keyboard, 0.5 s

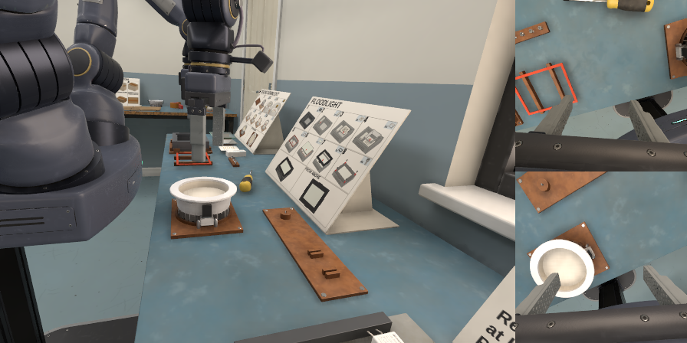R -79 112 481, -1 100 0, -12 0 -99, 110. L -177 98 838, 0 100 0, -10 0 -99, 74. Base. Camera 293, 2 31 95, 100 -6 0

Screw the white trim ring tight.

esc
